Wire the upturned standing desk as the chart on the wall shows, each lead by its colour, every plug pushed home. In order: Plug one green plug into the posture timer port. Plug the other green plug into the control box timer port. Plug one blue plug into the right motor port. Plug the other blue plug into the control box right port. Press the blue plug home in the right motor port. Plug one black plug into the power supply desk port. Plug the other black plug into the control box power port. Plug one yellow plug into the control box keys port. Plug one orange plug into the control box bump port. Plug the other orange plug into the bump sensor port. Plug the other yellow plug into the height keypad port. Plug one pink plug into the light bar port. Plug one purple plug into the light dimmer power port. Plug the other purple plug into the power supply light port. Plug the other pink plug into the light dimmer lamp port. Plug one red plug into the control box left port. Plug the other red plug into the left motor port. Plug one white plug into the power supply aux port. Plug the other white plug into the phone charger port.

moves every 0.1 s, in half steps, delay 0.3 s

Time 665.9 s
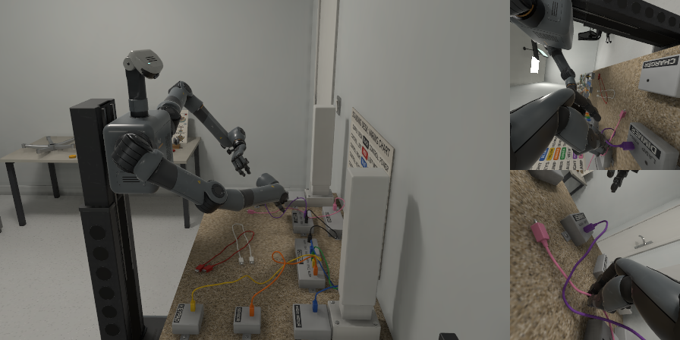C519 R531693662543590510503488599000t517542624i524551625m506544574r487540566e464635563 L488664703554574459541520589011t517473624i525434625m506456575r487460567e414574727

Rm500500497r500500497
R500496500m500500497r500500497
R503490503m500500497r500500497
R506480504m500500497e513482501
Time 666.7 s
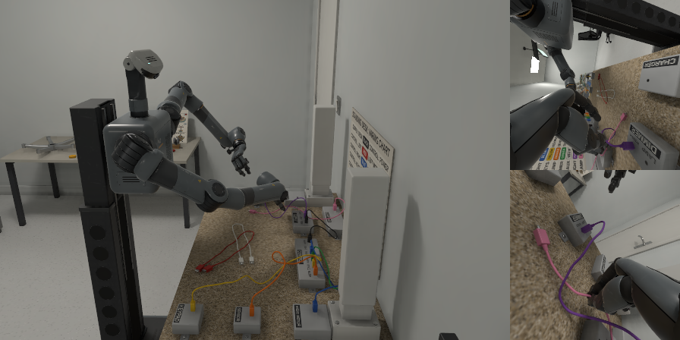C519 R532691662543590510503488599000t516542624i524549625m506544566r487540559e465633563 L488664702554574459541520589011t517473624i525434625m506456575r487460567e414574727

R506452504r500501499
R504452505499498498500r500501499
R503450507499496498500
R503452507r500501500
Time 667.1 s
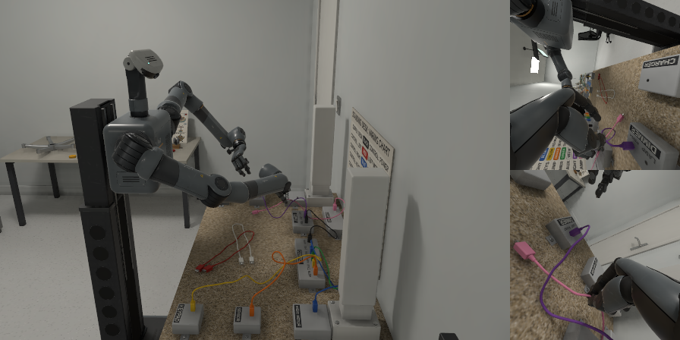C519 R534682664543589511502487599000t516542624i524549625m506545563r487541557e468629563 L488664703554574459541520589011t517473624i525434625m506456575r487460567e414574727

R501452504501498497500
R501452504501498497500
R501452502501498497500
R500454504499496498500
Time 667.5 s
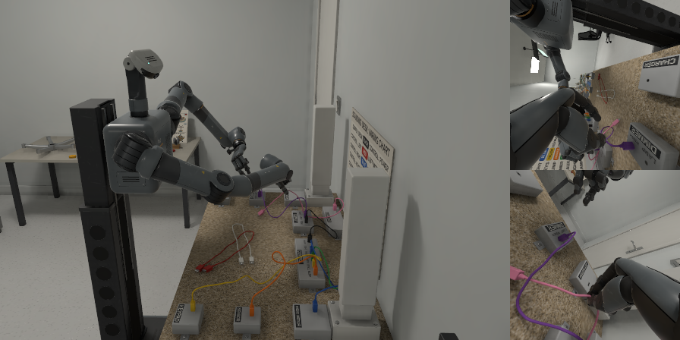C519 R535672665544589511500488599000t516542624i524549625m506545563r486543556e471625562 L488664703554574459541520589011t517473624i525434625m506456575r487460567e414574727

R501452504499496498500
R501452502
R499452498501498497500
R497452497
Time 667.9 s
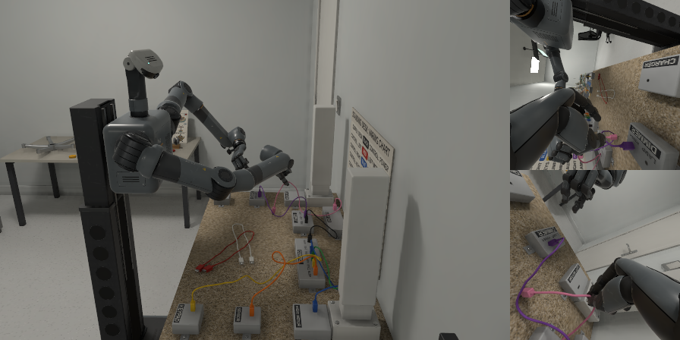C519 R535661666546588512497487599000t516542624i524549625m506545563r486543557e473621561 L488664702554574459541520589011t517473624i525434625m506456575r487460567e414574727

R497452499500498500500
R498450501499498498500
R498452501499498498500
R497452499
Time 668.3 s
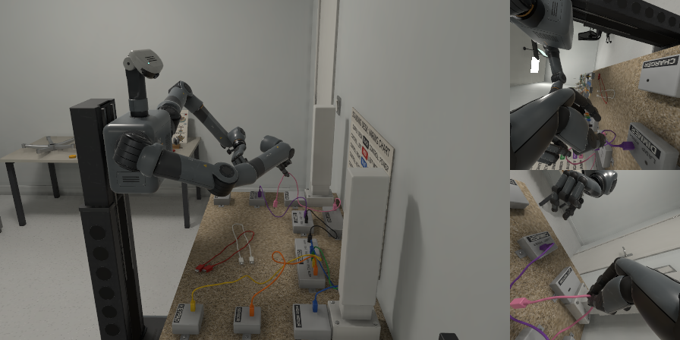C519 R535651666547587514496487599000t516542624i524549625m506545563r486543557e475618560 L488664703554574459541520589011t517473624i525434625m506456575r487460567e414574727

R496456500502498499500
R496460500
R496464500
R497468499
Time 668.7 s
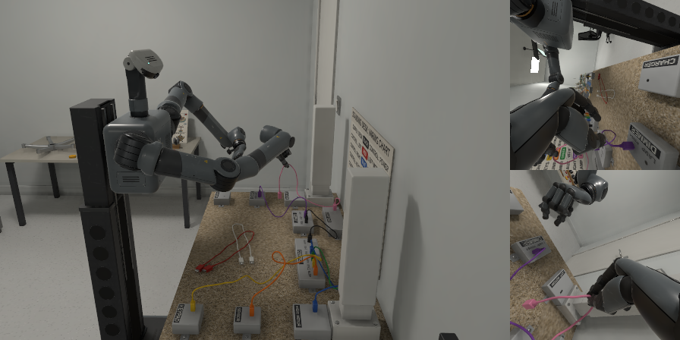C519 R534641666548587514494487599000t516542624i524549625m506545563r486543557e477613559 L488664703554574459541520589011t517473624i525434625m506456575r487460567e414574727

R499474498
R499480498
R499484498
R500488500
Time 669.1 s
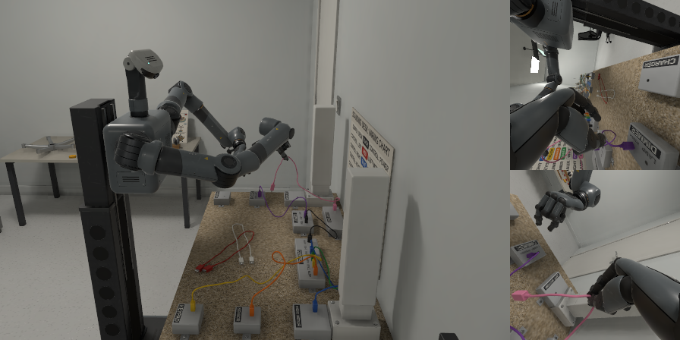C519 R533633666548586515493486599000t516542624i524549625m506545563r486543557e478610559 L488664702554574459541520589011t517473624i525434625m506456575r487460567e414574727

hold
R498498501
hold
hold
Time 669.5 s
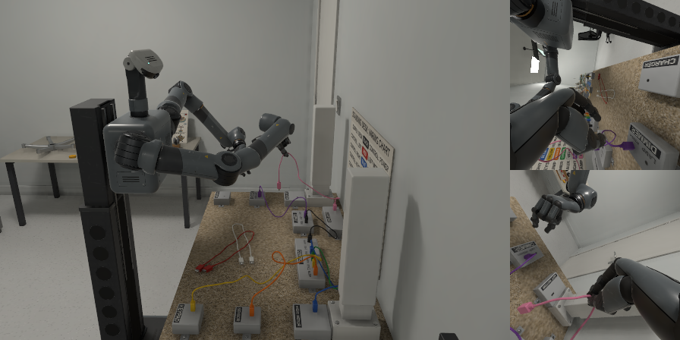C519 R534629666548587515494487599000t516542624i524549625m506545563r486543557e478608559 L488664702554574459541520589011t517473624i525434625m506456575r487460567e414574727

hold
hold
hold
hold
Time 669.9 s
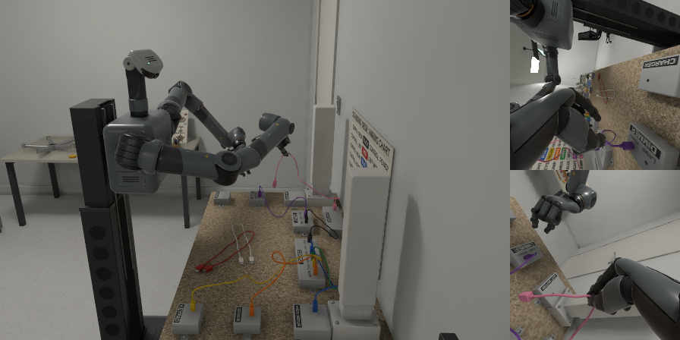C519 R533629666548587515494487599000t516542624i524549625m506545563r486543557e478608559 L488664703554574459541520589011t517473624i525434625m506456575r487460567e414574727

hold
hold
hold
hold
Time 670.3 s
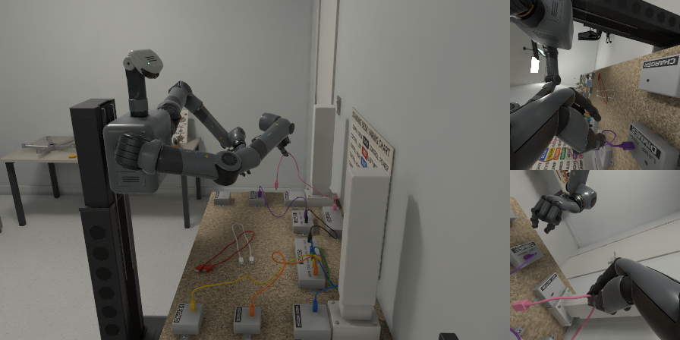C519 R533629666548587515494487599000t516542624i524549625m506545563r486543557e478608559 L488664703554574459541520589011t517473624i525434625m506456575r487460567e414574727

hold
hold
hold
hold
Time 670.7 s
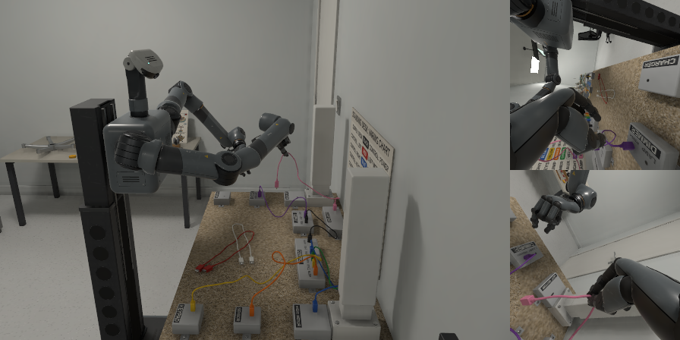C519 R533629666548587515494487599000t516542624i524549625m506545563r486543557e478608559 L488664703554574459541520589011t517473624i525434625m506456575r487460567e414574727

hold
hold
hold
hold
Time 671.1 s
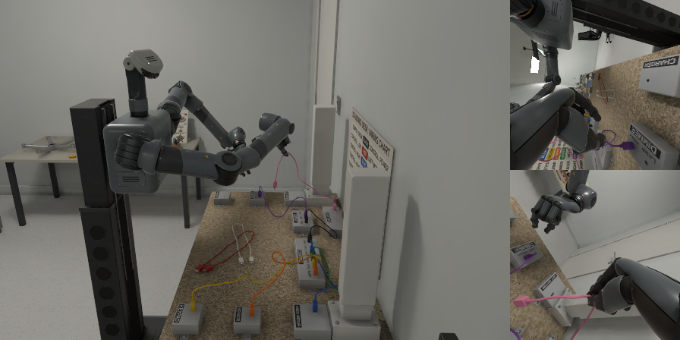C519 R533629666548587515494487599000t516542624i524549625m506545563r486543557e478608559 L488664702554574459541520589011t517473624i525434625m506456575r487460567e414574727

hold
hold
hold
hold
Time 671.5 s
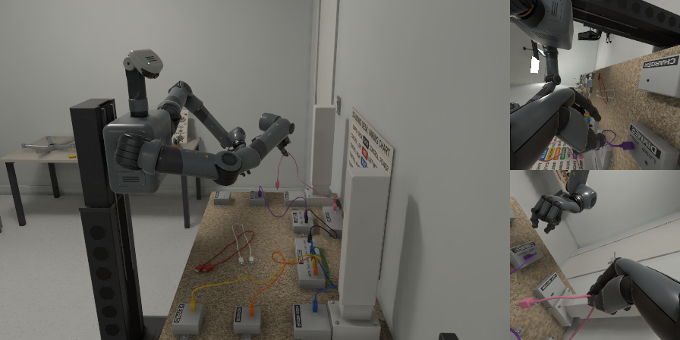C519 R533629666548587515494487599000t516542624i524549625m506545563r486543557e478608559 L488664703554574459541520589011t517473624i525434625m506456575r487460567e414574727

hold
hold
hold
hold
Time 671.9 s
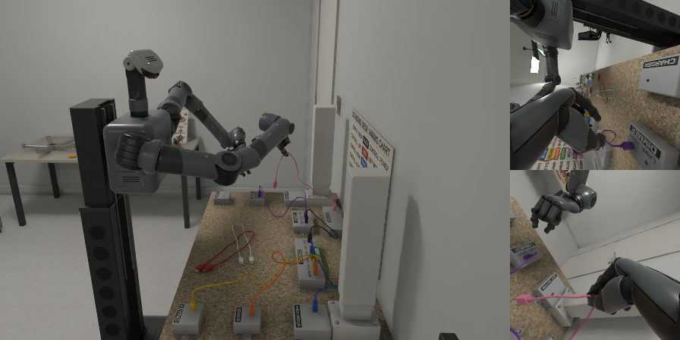C519 R533629666548587515494487599000t516542624i524549625m506545563r486543557e478608559 L488664703554574459541520589011t517473624i525434625m506456575r487460567e414574727

hold
hold
hold
hold
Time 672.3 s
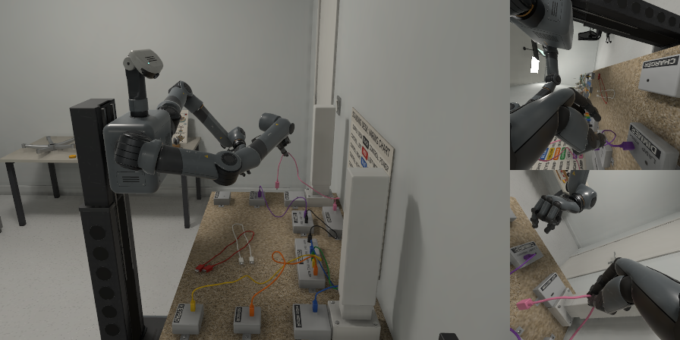C519 R533629666548587515494487599000t516542624i524549625m506545563r486543557e478608559 L488664702554574459541520589011t517473624i525434625m506456575r487460567e414574727

hold
hold
hold
hold
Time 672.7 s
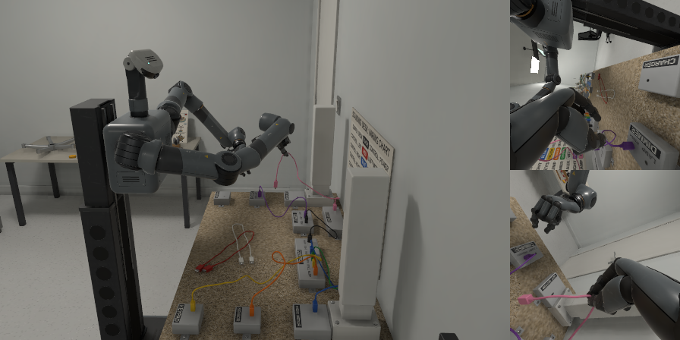C519 R533629666548587515494487599000t516542624i524549625m506545563r486543557e478608559 L488664703554574459541520589011t517473624i525434625m506456575r487460567e414574727

hold
hold
hold
hold
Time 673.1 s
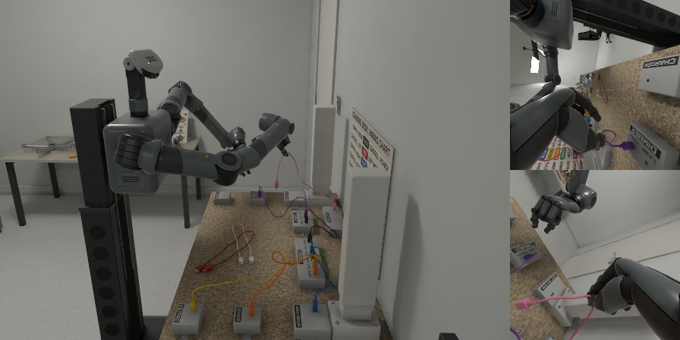C519 R533629666548587515494487599000t516542624i524549625m506545563r486543557e478608559 L488664702554574459541520589011t517473624i525434625m506456575r487460567e414574727

hold
hold
hold
hold
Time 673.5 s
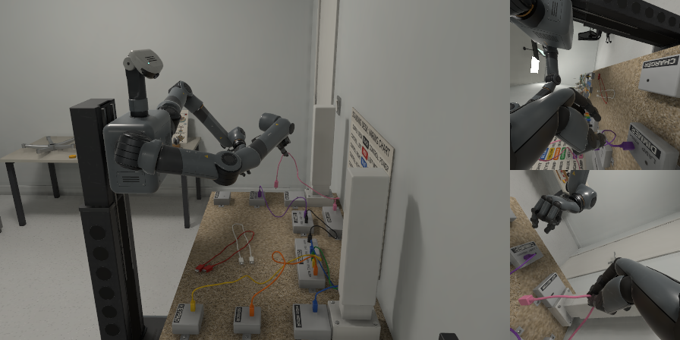C519 R533629666548587515494487599000t516542624i524549625m506545563r486543557e478608559 L488664703554574459541520589011t517473624i525434625m506456575r487460567e414574727

hold
hold
hold
hold
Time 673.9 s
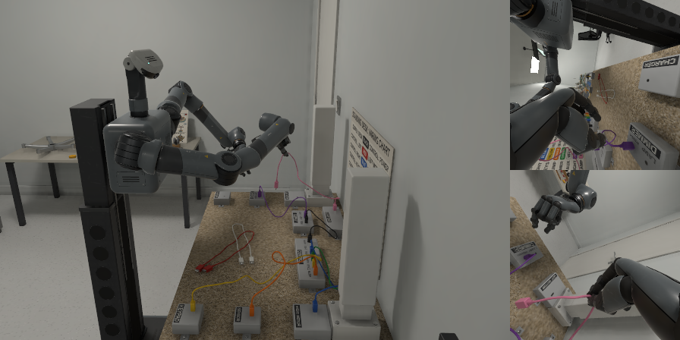C519 R533629666548587515494487599000t516542624i524549625m506545563r486543557e478608559 L488664703554574459541520589011t517473624i525434625m506456575r487460567e414574727

hold
hold
hold
hold
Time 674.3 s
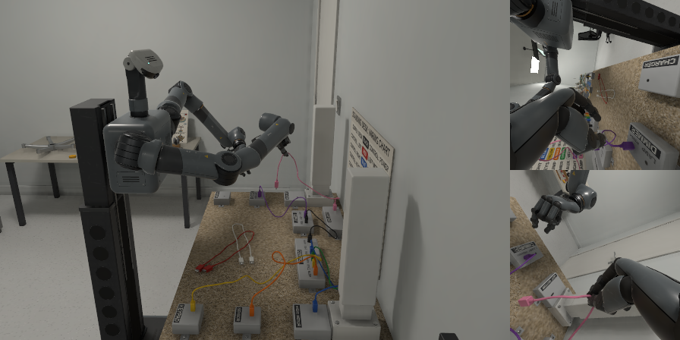C519 R533629666548587515494487599000t516542624i524549625m506545563r486543557e478608559 L488664703554574459541520589011t517473624i525434625m506456575r487460567e414574727

hold
hold
hold
hold
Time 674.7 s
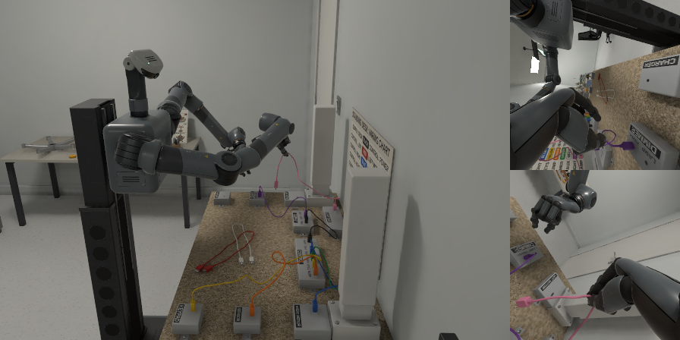C519 R533629666548587515494487599000t516542624i524549625m506545563r486543557e478608559 L488664703554574459541520589011t517473624i525434625m506456575r487460567e414574727

hold
hold
hold
hold
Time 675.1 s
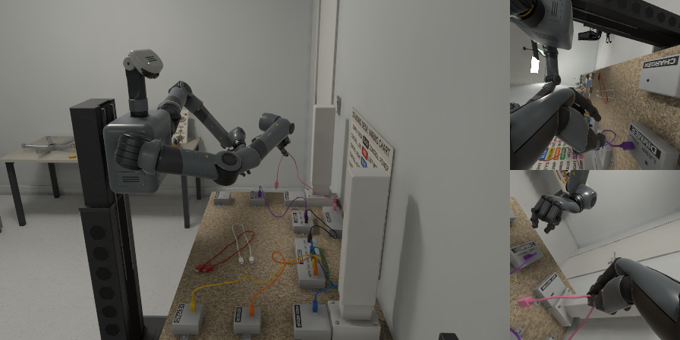C519 R533629666548587515494487599000t516542624i524549625m506545563r486543557e478608559 L488664702554574459541520589011t517473624i525434625m506456575r487460567e414574727

hold
hold
hold
hold
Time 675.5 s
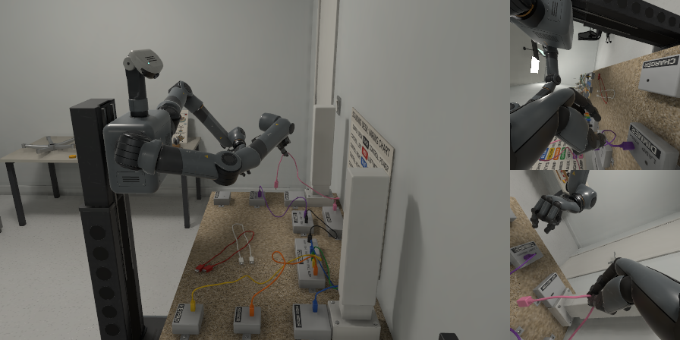C519 R533629666548587515494487599000t516542624i524549625m506545563r486543557e478608559 L488664703554574459541520589011t517473624i525434625m506456575r487460567e414574727

hold
hold
hold
hold
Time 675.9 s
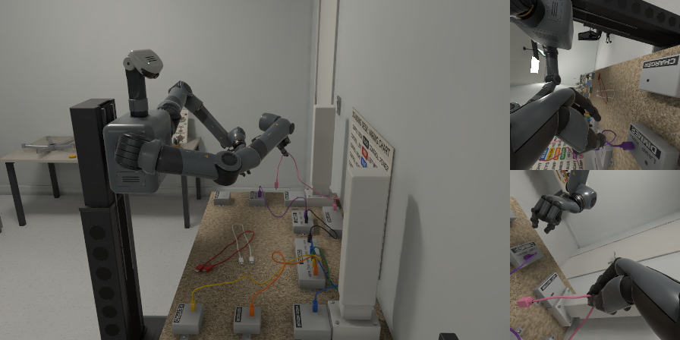C519 R533629666548587515494487599000t516542624i524549625m506545563r486543557e478608559 L488664703554574459541520589011t517473624i525434625m506456575r487460567e414574727

hold
hold
L503498490499496498500t500502500i500499500
L505496481499490498500
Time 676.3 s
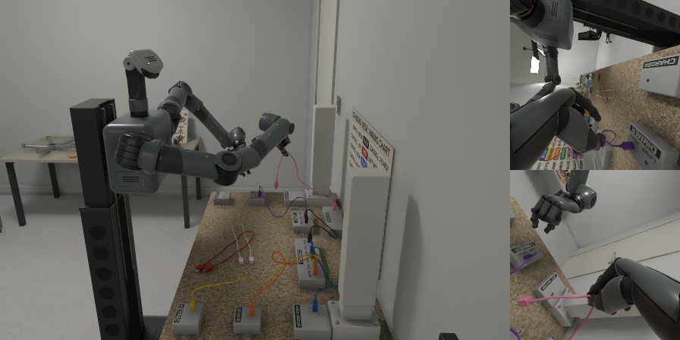C519 R533629666548587515494487599000t516542624i524549625m506545563r486543557e478608559 L488664703554574459541520589011t517473624i525434625m506456575r487460567e414574727

L509494469499486496500i500499500
L513492461498484494500
L515490456498484494500
L517490450498482494500
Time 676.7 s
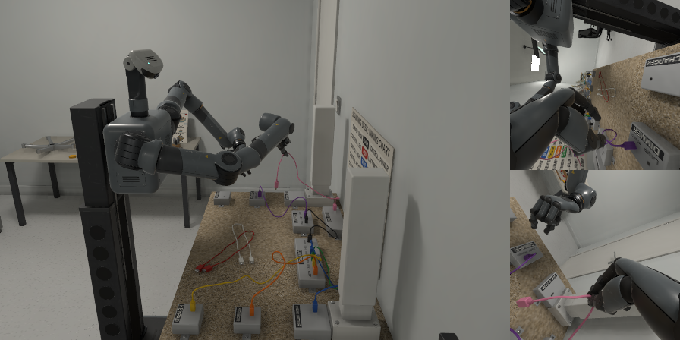C519 R533629666548587515494487599000t516542624i524549625m506545563r486543557e478608559 L489664701555573460538520590013t517474624i525434625m506456575r487460567e413573727

L518492448498484494500
L519494450498486494500
L520496452498488494500
L522498451499488496500
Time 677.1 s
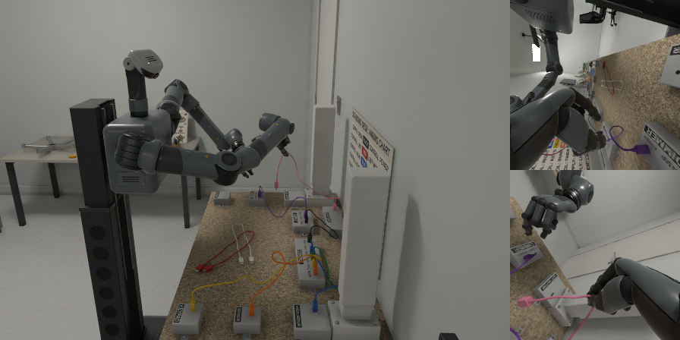C519 R533629666548587515494487599000t516542624i524549625m506545563r486543557e478608559 L493662691563571467527520594014t517475624i525433625m506456575r487460567e410571726

L524500450499490498500
L528500451499492498500
L531500454499494496500
L533502457499496498500
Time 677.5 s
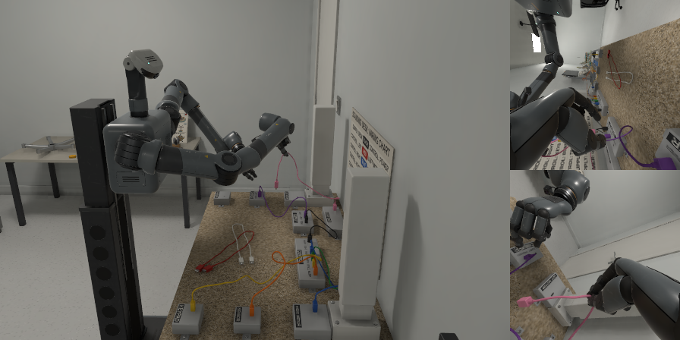C519 R533629666548587515494487599000t516542624i524549625m506545563r486543557e478608559 L497661680568568472519521596014t517475624i525433625m506456575r487460567e410571726

L537502462499496498500
L541502467
L542502471
L543502477
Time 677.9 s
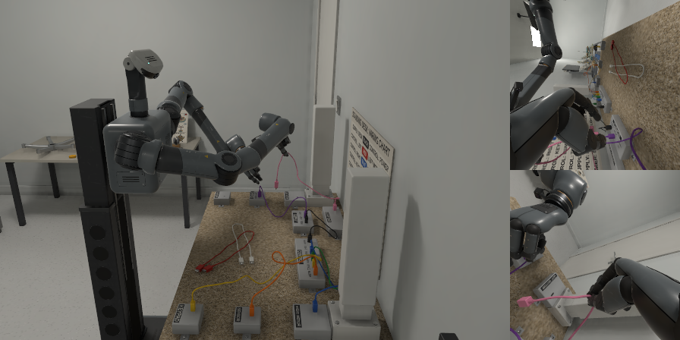C519 R533629666548587515494487599000t516542624i524549625m506545563r486543557e478608559 L504662670570567475514521597014t517475624i525433625m506456575r487460567e416573727

L538502483
L535500486
L530498488
L525500493
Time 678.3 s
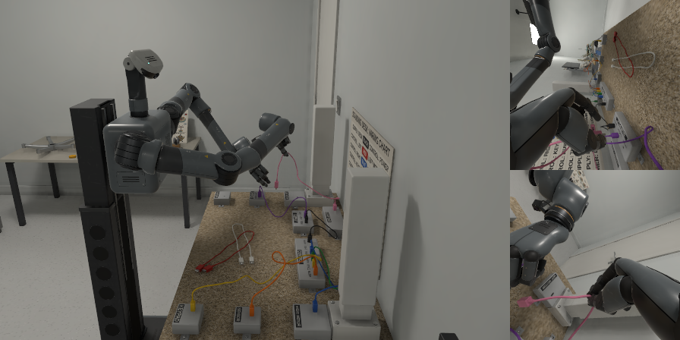C519 R533629666548586515494487599000t516542624i524549625m506545563r486543557e478608559 L513662664570566475514522597014t517475624i525433625m506456575r487460567e424576726

L519500495
L514498497
hold
hold
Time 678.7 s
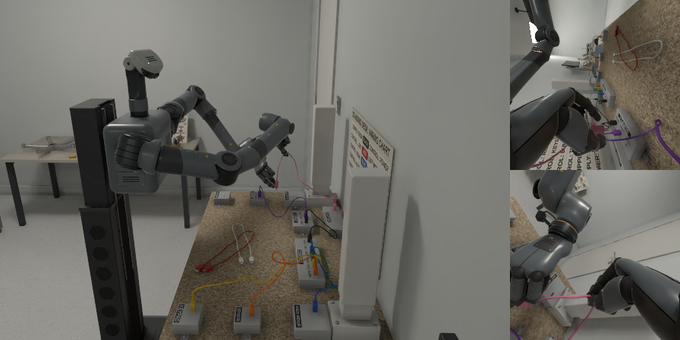C519 R533629666548586515494487599000t516542624i524549625m506545563r486543557e478608559 L519662661570566475514522597014t517475624i525433625m506456575r487460567e430578725

hold
L500496500
L499494498
L499492498
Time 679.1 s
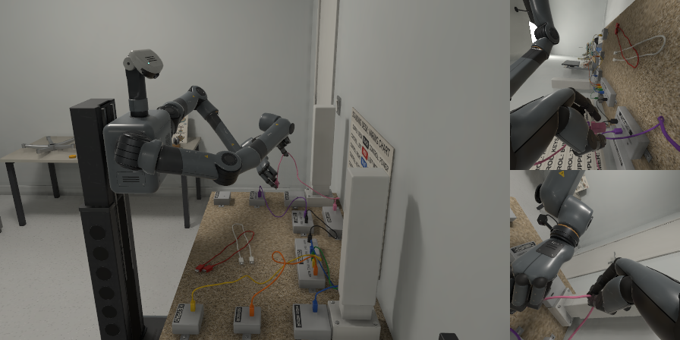C519 R533629666548587515494487599000t516542624i524549625m506545563r486543557e478608559 L522662661571566475514522597014t517475624i525433625m506456575r487460567e431579725

L497492499
hold
hold
hold
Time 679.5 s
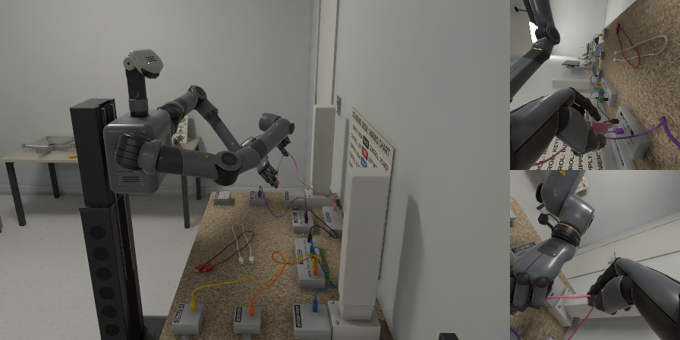C519 R533629666548587515494487599000t516542624i524549625m506545563r486543557e478608559 L522661661571566475513521597014t517475624i525433625m506456575r487460567e431578725

Lt500496500i500503500
Lt500494500i500505500
L500500500t500494500
Lt500495500i500505500
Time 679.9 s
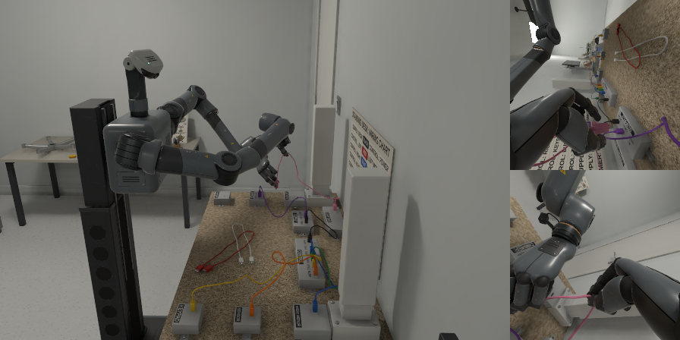C519 R533629666548587515494487599000t516542624i524549625m506545563r486543557e478608559 L521661661571566475513522597013t517475624i525433625m506456575r487460567e431578725

Lt500495500i500505500
Lt500495500i500505500
Lt500497500
Lt501493497i500507497m500500499r500500499
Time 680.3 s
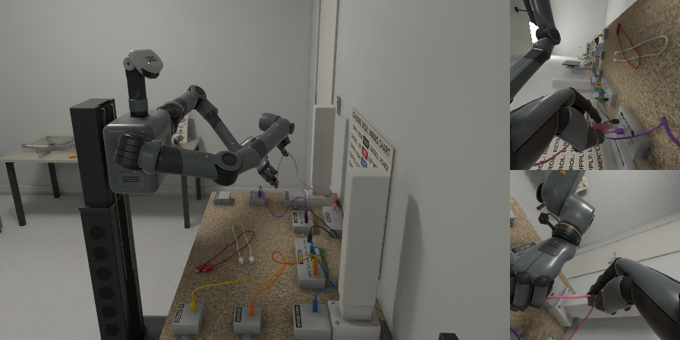C519 R533629666548587515494487599000t516542624i524549625m506545563r486543557e478608559 L521661661571566475513522597005t517468624i525438625m506456575r487460567e431578725

Lt502486495i499514494m500500497r500500497
Lt503480492i499519491
Lt503481493m500500497r500500497
Lm500500497r500500497
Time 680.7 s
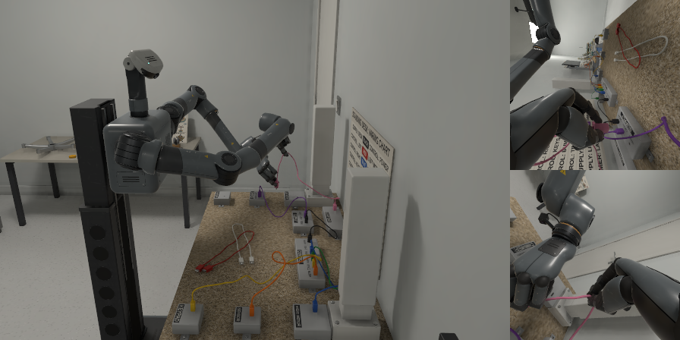C519 R533629666548587515494487599000t516542624i524549625m506545563r486543557e478608559 L521661661571566475513522597000t516466624i524442625m506456574r487460566e431578725

Lt505482494m500500497r500500497
Lt506482494m500500497r500500497
hold
Lm500500497r500499497
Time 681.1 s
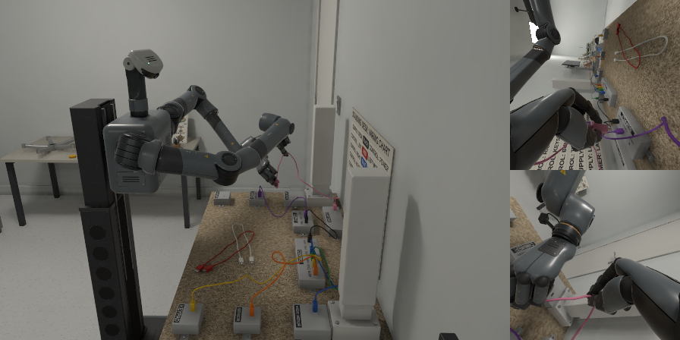C519 R533629666548587515494487599000t516542624i524549625m506545563r486543557e478608559 L522661661571566475513522597000t514464623i524443624m506456571r487460563e431578725

hold
Lt507482494m500500497r500499498
hold
hold
Lm500499499r500499499
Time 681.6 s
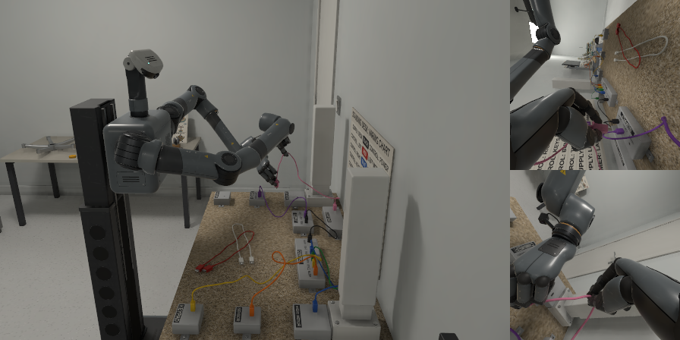C519 R533629666548587515494487599000t516542624i524549625m506545563r486543557e478608559 L522661661571566475513522597000t514464623i524443624m506456566r487459558e431578725

hold
hold
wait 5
Lt507481493
hold
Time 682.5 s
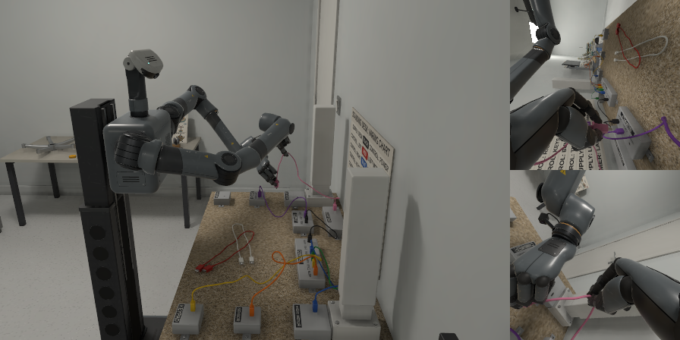C519 R533629666548587515494487599000t516542624i524549625m506545563r486543557e478608559 L522661661571566475513522597000t515464623i524443624m506455564r486457556e431578725

hold
hold
hold
hold
hold
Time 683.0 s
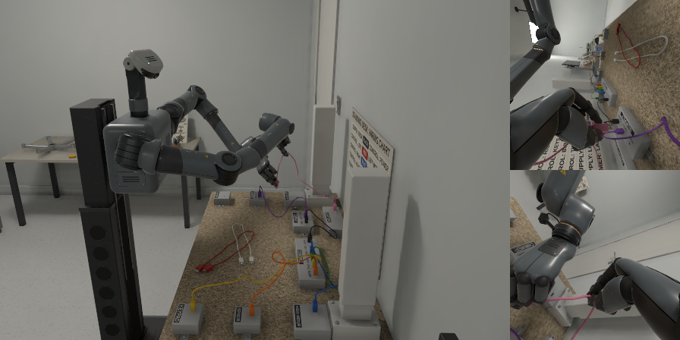C519 R533629666548587515494487599000t516542624i524549625m506545563r486543557e478608559 L521661661571566475513522597000t515464623i524443624m506455564r486457556e431578725

hold
hold
hold
hold
hold
Lt508481493
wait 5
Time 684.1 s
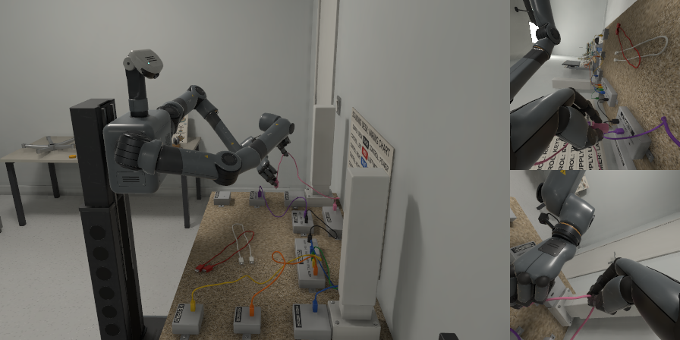C519 R533629666548587515494487599000t516542624i524549625m506545563r486543557e478608559 L521661661571566475513522597000t517465623i524443624m506455564r486457556e431578725

Rt502514494i499487493m500500502r500499501
Rt501499499i500502499m500500506r500498506
Rt501485500i502516501m500499510r500499507
Rt501482501i502519501r500499505
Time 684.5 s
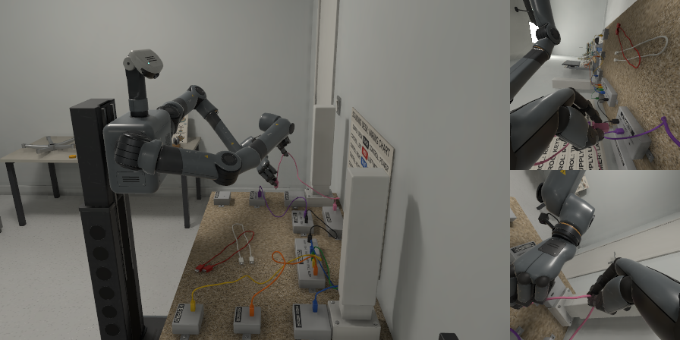C519 R533629666548587515494487599000t516542624i524549625m506545563r486543557e478608559 L522661661571566475513522597000t518465623i524443624m506455564r486457556e431578725

Rt500484501i501517501m500500505r500499505
Rt500493500i501507500m500500502
Ri500501500
Rm500500501
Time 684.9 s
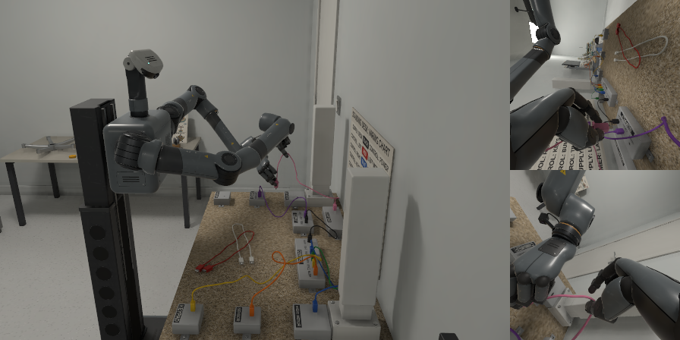C519 R533629666548587515494486599009t517529624i525565625m506544573r487541563e478608559 L522661661571566475513522597000t518465623i524443624m506455564r486457556e431578725

hold
Lt504481493
R499492498
R500482496
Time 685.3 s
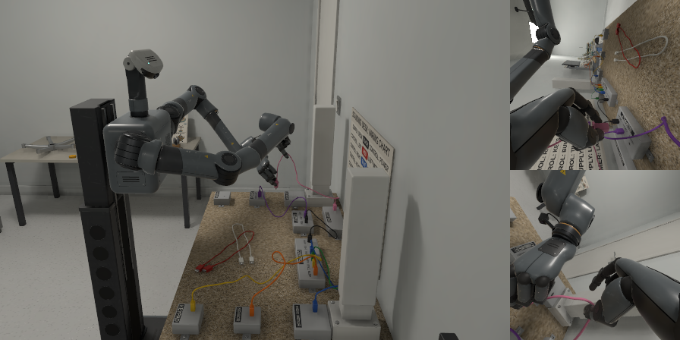C519 R533629666548587515494486599015t517525623i525568625m506544575r487540566e478608559 L521661661571566475513522597000t518465623i524443624m506455564r486457556e431578725

R500472496
R499470496
R497480497
R499492498
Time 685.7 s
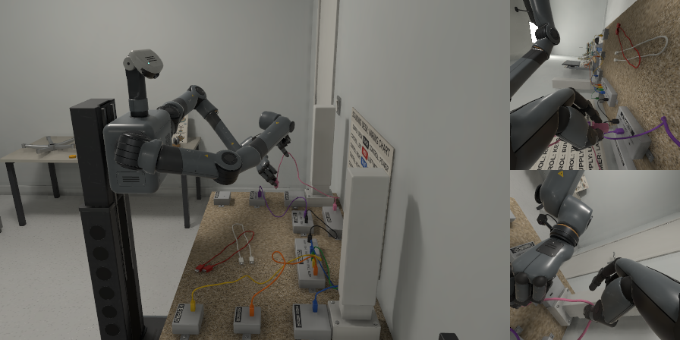C519 R534627665548586515494486599015t517524623i525568625m506544575r487540566e478607559 L522661661571566475513522597000t517465623i524443624m506455564r486457556e431578725

hold
hold
hold
hold
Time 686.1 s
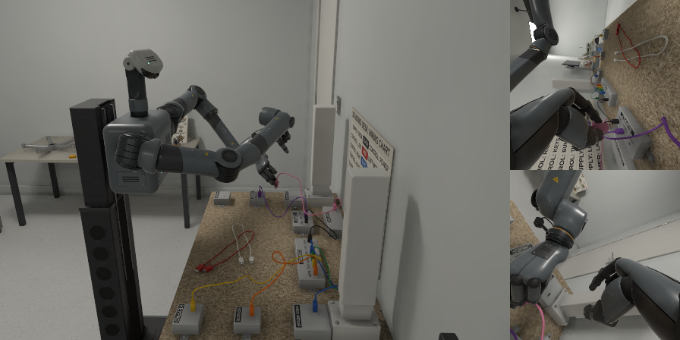C519 R533623665548587515494486599015t517524623i525568625m506544575r487540566e479605558 L521661661571566475513522597000t517465623i524443624m506455564r486457556e431578725

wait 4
R496488491t500501500i500499500
R493478477
R490470457498500501500
R483470440499498503500
R478474427498496505500
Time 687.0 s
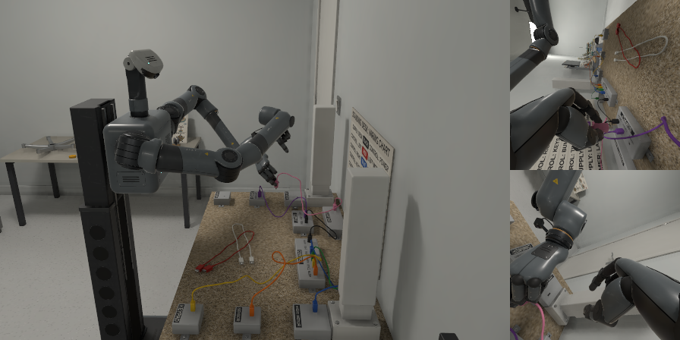C519 R533622664548586515493486599014t517525623i525567625m506544575r487540566e479605558 L522661661571566475513522597000t517465623i524443624m506455564r486457556e431578725

R473484418495496508500
R469492415494494511500
R466498417492494514500 L500498500
R465504415491492514500 L496490501
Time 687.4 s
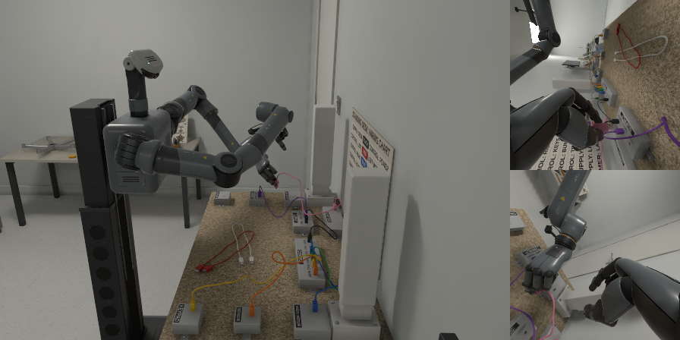C519 R529617653547587515492487599013t517525623i525567625m506544575r487540566e480605547 L521661661571566475513522597000t517465623i524443624m506455564r486457556e431578725

R465510415489492517500 L493478505
R463514416490492519500 L490466508
R460516419488490520500 L488458513
R460520419488488520500 L484452519
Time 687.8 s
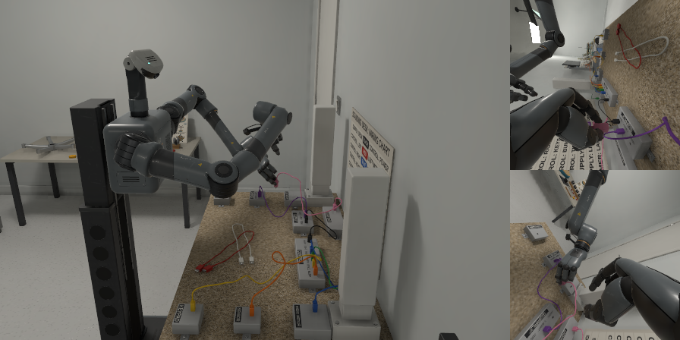C519 R521616632537592512488492599013t517525623i525567625m506544575r487540566e478608533 L521659661571566475514522597000t517465623i524443624m506455564r486457556e430578725

R461526421487488522500 L484448525
R462532423487490522500 L484450532
R460534425487488522500 L486452535498502501500
R459534428486488525500 L485454540498504501500
